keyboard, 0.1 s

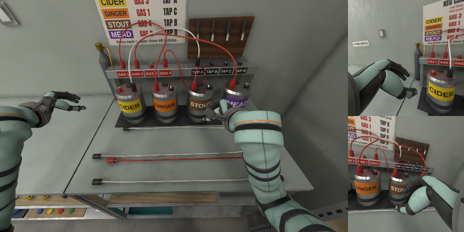R 106 305 320, -47 77 44, 47 -20 86, 29, tips 13 18 104, 18 60 105, 4 60 105. L -332 265 344, 39 67 63, 67 26 -69, 33, tips 13 -17 105, 18 -62 106, 3 -62 105. Base. Head 0 32. Camera 540, -2 70 72, 100 3 0

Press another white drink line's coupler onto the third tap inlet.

R> d12 f4 s1 l2 L> a2 f5 s3 k1 e1 j1
